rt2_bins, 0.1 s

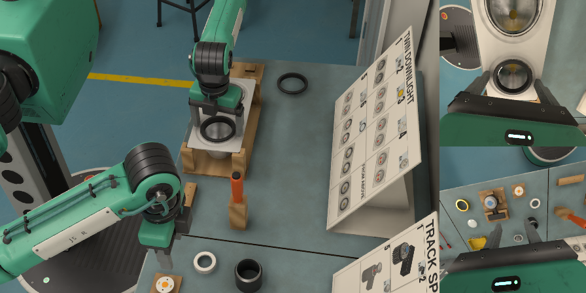R 501 -472 1033, 0 1 -100, 0 100 1, 50. L 491 -42 898, 0 0 -100, 99 -17 0, 100. Base. Camera 738 -957 1868, -18 65 -74, 98 19 -6

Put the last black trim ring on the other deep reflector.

0 128 128 128 128 128 128 140 128 128 135 128 128 128 23 128 128 128
